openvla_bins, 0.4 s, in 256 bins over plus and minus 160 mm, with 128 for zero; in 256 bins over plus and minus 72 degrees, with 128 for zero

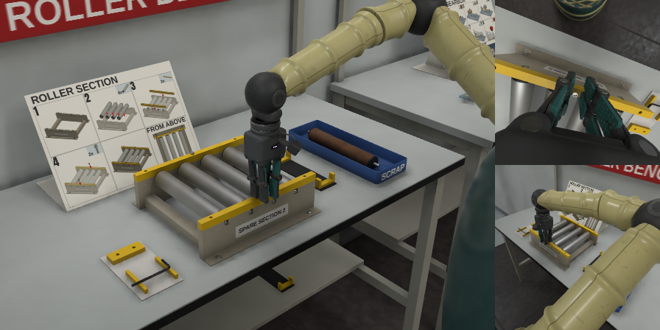R 38 56 1309, 0 88 47, -74 32 -59, 18. Camera 783, -1 -88 -47

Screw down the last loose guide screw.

132 125 132 128 78 101 42
